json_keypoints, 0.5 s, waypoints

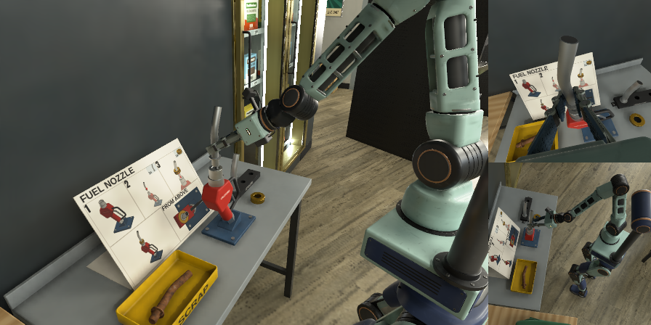R 519 269 341, 76 32 -57, 40 -92 1, 19. Camera -152 719 720, 68 -56 -47, -64 -77 0
{"arm": {"points": [428.6, 230.3, 409.0, 511.5, 287.1, 340.6, 527.1, 251.1, 340.8]}}

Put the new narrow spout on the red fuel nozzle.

{"arm": {"points": [428.8, 229.6, 398.9, 514.0, 281.2, 330.6, 524.7, 257.0, 330.8]}}
